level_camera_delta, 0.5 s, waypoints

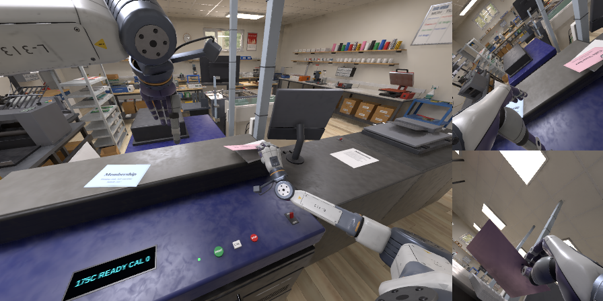R 154 363 600, -20 18 96, -16 -98 15, 0, tips 16 40 124, 21 53 126, 3 50 125, -12 48 122, -28 49 109. L -133 160 362, 0 100 0, 34 0 -94, 96, tips 15 12 123, 21 -106 124, 4 -106 125, -13 -107 122, -28 -104 102. Base. Head -20 32. Camera 446, 0 53 85, 100 0 0

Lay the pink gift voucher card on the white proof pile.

R584516534500482501501t500511496i499491497m501495497r500498499l500500500 L500500500 B500500500 E499500
